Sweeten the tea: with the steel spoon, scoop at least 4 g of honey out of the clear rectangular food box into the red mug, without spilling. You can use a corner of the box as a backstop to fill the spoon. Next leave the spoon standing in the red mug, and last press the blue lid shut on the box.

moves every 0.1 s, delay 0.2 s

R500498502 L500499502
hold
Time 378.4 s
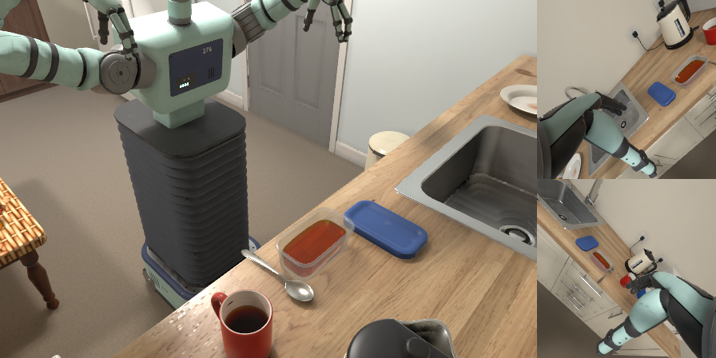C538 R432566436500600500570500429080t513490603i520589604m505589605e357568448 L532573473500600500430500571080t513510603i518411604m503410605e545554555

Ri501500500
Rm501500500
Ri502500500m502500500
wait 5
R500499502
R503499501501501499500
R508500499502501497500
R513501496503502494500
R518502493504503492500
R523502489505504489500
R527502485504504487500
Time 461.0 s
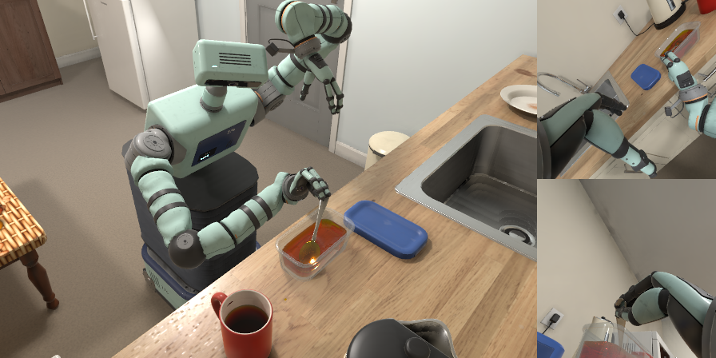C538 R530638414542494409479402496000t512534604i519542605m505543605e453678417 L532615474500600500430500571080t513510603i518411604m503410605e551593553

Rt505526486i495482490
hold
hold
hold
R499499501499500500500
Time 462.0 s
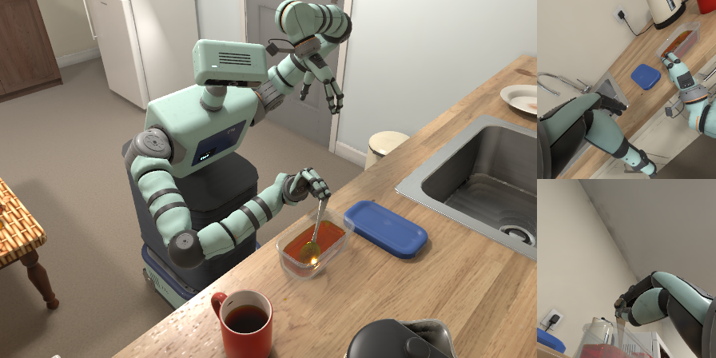C538 R530638414542494409479402496000t512534604i520542605m505543605e453678417 L532615474500600500430500571080t513510603i518411604m503410605e551593553

hold
hold
hold
hold
hold
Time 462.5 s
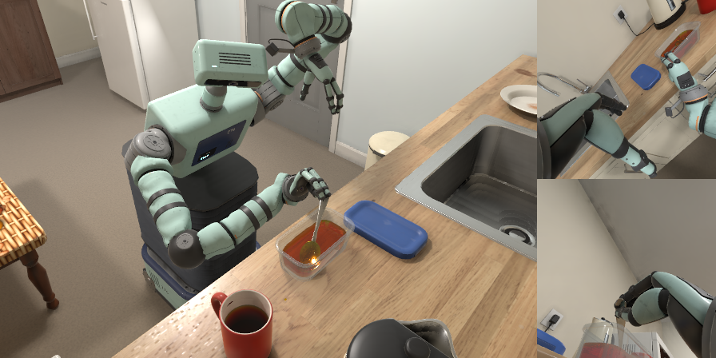C538 R530638414542494409479402496000t512534604i520542605m505543605e453678417 L532615474500600500430500571080t513510603i518411604m503410605e551593553

hold
hold
hold
hold
hold
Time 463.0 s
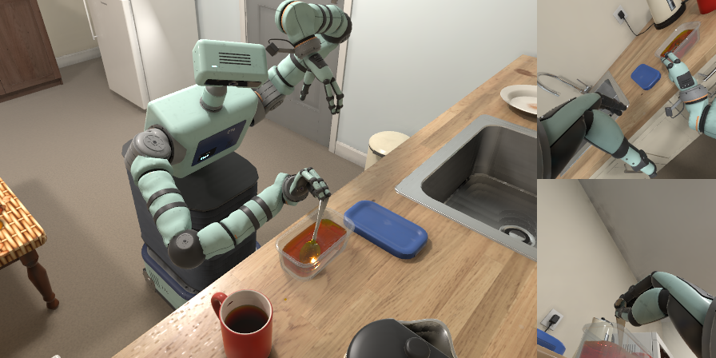C538 R530638414542494409479402496000t512534604i520542605m505543605e453678417 L532615474500600500430500571080t513510603i518411604m503410605e551593553

hold
hold
hold
hold
hold
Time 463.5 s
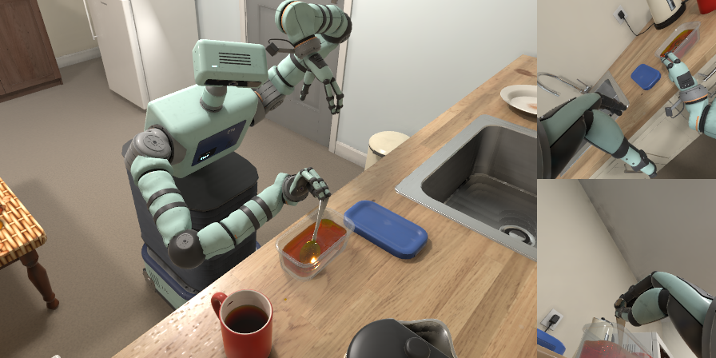C538 R530638414542494409479402496000t512534604i520542605m505543605e453678417 L532615474500600500430500571080t513510603i518411604m503410605e551593553

hold
hold
hold
hold
hold
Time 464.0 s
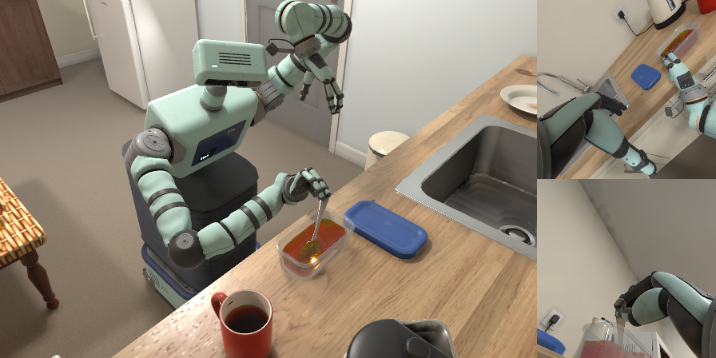C538 R530638414542494409479402496000t512534604i520542605m505543605e453678417 L532615474500600500430500571080t513510603i518411604m503410605e551593553

hold
hold
hold
hold
hold
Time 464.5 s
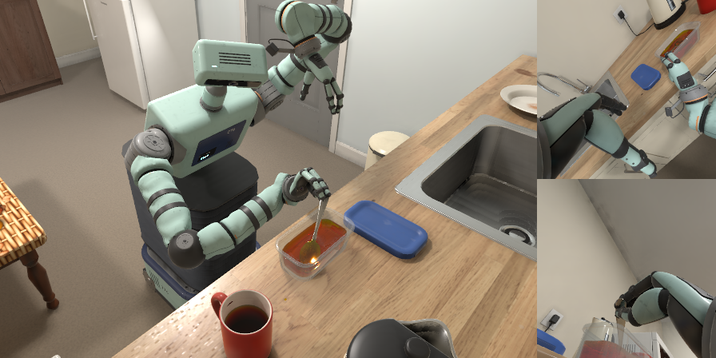C538 R530638414542494409479402496000t512534604i520542605m505543605e453678417 L532615474500600500430500571080t513510603i518411604m503410605e551593553

Rt506527486m499487491
hold
hold
hold
hold
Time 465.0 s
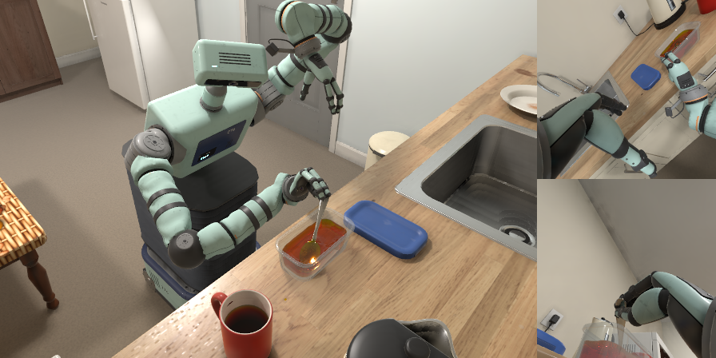C538 R530638414542494409479402496000t513534604i520542605m505543605e453678417 L532615474500600500430500571080t513510603i518411604m503410605e551593553

hold
hold
hold
R499501501498500501500
R499503501495499502500
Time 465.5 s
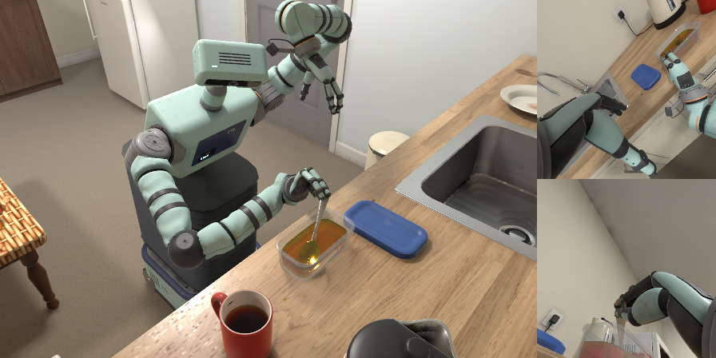C538 R530638414542494409479402497000t513534604i520542605m505543605e453678417 L532615474500600500430500571080t513510603i518411604m503410605e551593553

R499503501494499502500
R499503500494500502500
R499503500493500502500
R498502500493500502500
R499502500493500502500
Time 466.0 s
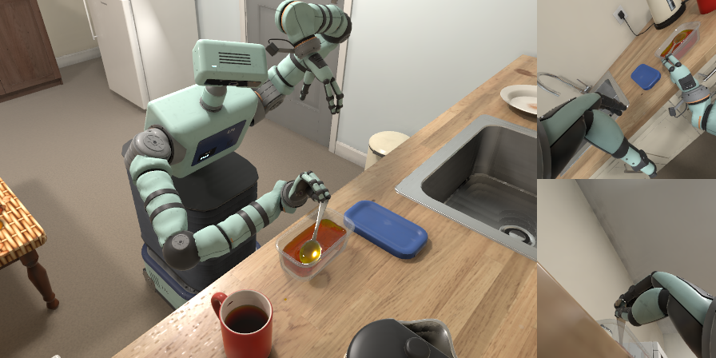C538 R530640414543485411483402509000t512534604i520542605m505543605e449677415 L532615474500600500430500571080t513510603i518411604m503410605e551593553

R499501500493500502500
R499501501493500503500
R499501501493500503500
R499500501492500502500
R499499500493500502500
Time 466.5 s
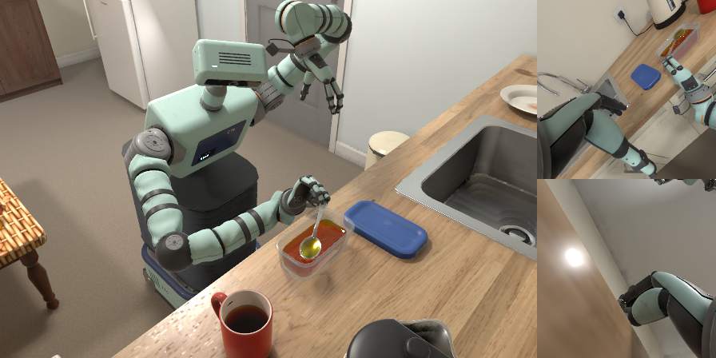C538 R530641414544476413488403521000t512534604i520542605m505543605e446676413 L532615474500600500430500571080t513510603i518411604m503410605e551593553

R499497501494500502500
R499494501494500502500e498491497
R499490501e500489497
R499487501
R500486500
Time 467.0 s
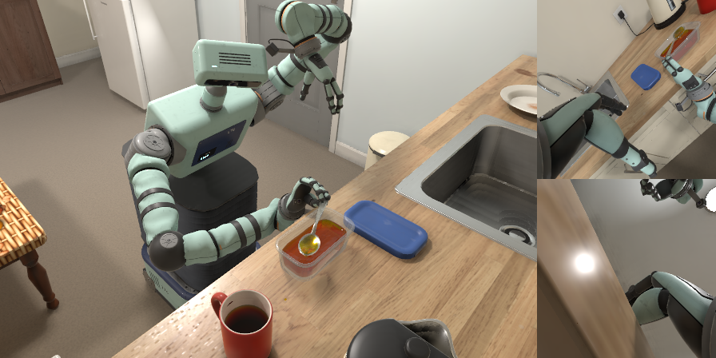C538 R530639414545468416491405531000t513534604i520542605m505543605e444672411 L532615474500600500430500571080t513510603i518411604m503410605e551593553

R500487500
R499491501
hold
hold
R499498501499500500500
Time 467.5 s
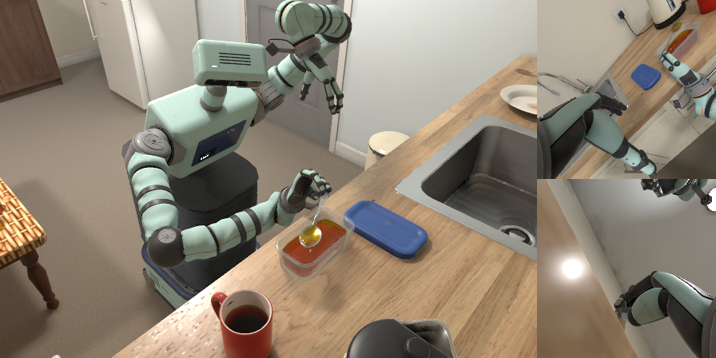C538 R530635414545468416491405531000t513534604i520542605m505543605e444670411 L532615474500600500430500571080t513510603i518411604m503410605e551593553

hold
hold
hold
hold
hold
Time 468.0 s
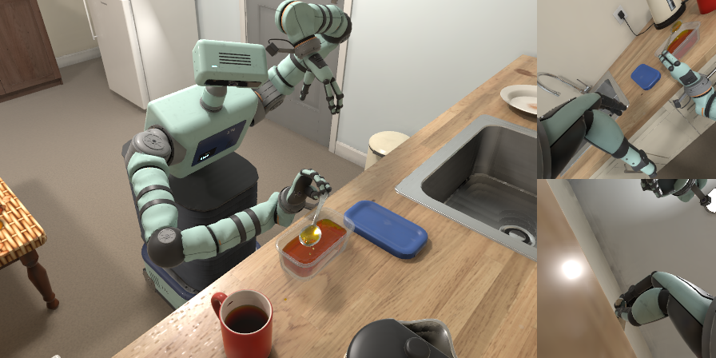C538 R530635414545468416491406532000t513534604i520542605m505543605e444670411 L532615474500600500430500571080t513510603i518411604m503410605e551593553

hold
hold
hold
hold
hold
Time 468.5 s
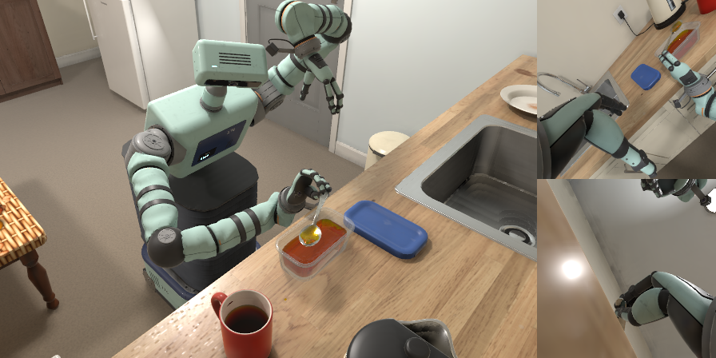C538 R530635414545468416491406532000t513534604i520542605m505543605e444670411 L532615474500600500430500571080t513510603i518411604m503410605e551593553

hold
hold
hold
hold
hold
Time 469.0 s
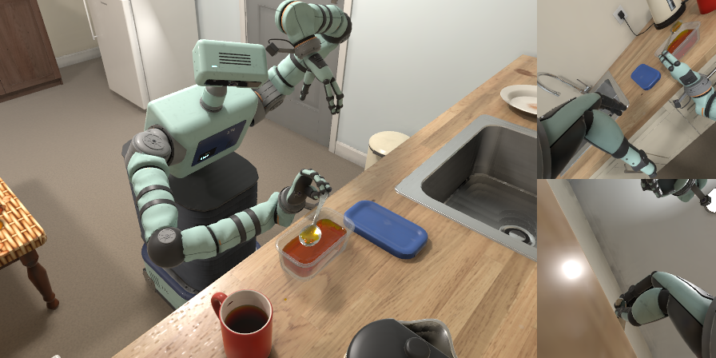C538 R530635414545468416491406532000t513534604i520542605m505543605e444670411 L532615474500600500430500571080t513510603i518411604m503410605e551593553

hold
Rt504527486m499488493
hold
hold
hold
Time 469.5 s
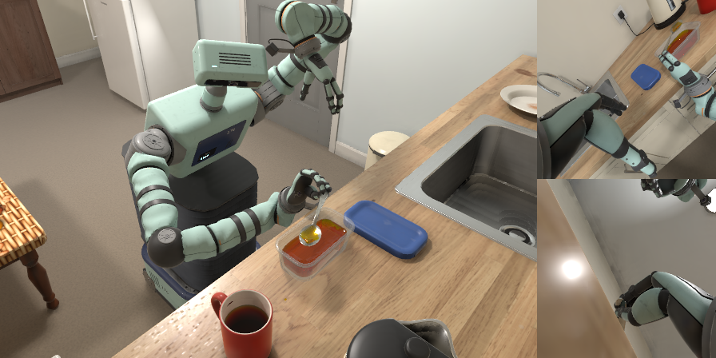C538 R530635414545468416491406532000t512534604i520542605m506543605e444670411 L532615474500600500430500571080t513510603i518411604m503410605e551593553

hold
hold
hold
hold
hold
